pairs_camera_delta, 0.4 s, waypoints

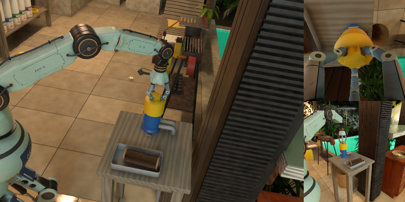R 20 -24 1312, -12 80 59, 67 -38 64, 42, tips 0 -29 146, 26 13 146, -25 15 147. Camera 953, 12 -80 -59

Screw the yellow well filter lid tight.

position x=+1 y=+1 z=-1 rotation rx=-6.3 ry=+40.6 rz=+30.4 grip=-15 thumb thumb_x=+0 thumb_y=+27 thumb_z=-13 index index_x=-35 index_y=-16 index_z=-22 middle middle_x=+34 middle_y=-23 middle_z=-23
